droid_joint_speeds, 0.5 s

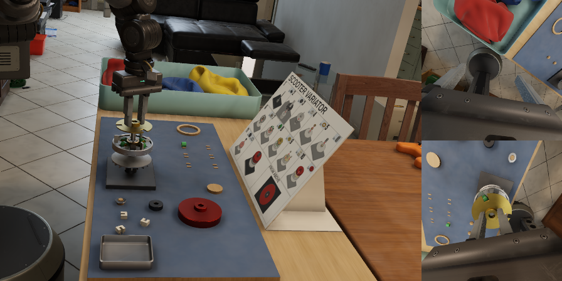R joints 7 131 -28 125 -51 23 23, 286 -563 166, 0 0 -100, -99 -14 0, 26. L joints 150 -3 -113 102 -47 53 -156, 386 -28 324, 0 0 -100, 0 -100 0, 110. Torso joints 596. Base. Camera -190 -1580 623, 52 75 -40, 85 -52 13

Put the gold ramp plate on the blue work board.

[0.02, 0.04, 0.02, -0.02, -0.02, 0.07, -0.01, 0.80, 0.00, 0.00, 0.00, 0.00, 0.00, 0.00, 0.00, 0.00, 0.000, 0.000, 0.000, 0.000]
